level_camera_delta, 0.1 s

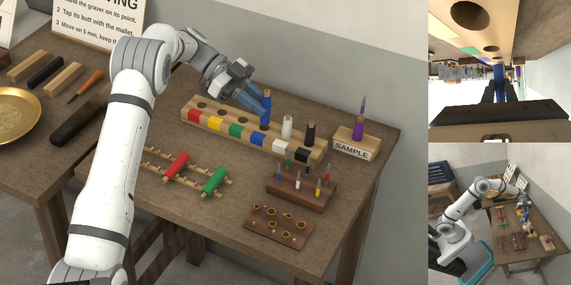R 106 945 1144, 76 38 -53, 57 1 82, 20. Base. Camera 1039, 0 68 74, 100 1 0

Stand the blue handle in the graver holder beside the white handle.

R501507500500500500492 B500500500
